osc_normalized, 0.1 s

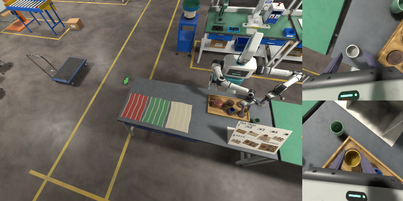R 556 128 876, 32 19 -93, 52 -85 0, 57. L 366 339 878, 0 0 -100, 57 -82 0, 84. Base. Camera 1430 -566 2284, -48 -21 -85, -28 96 -8

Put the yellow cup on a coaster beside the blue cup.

[0.001, 0.000, -0.017, 0.000, 0.000, 0.000, 0.37, 0.000, 0.000, 0.000, 0.000, 0.000, 0.000, -0.31, 0.000, 0.000, 0.000]
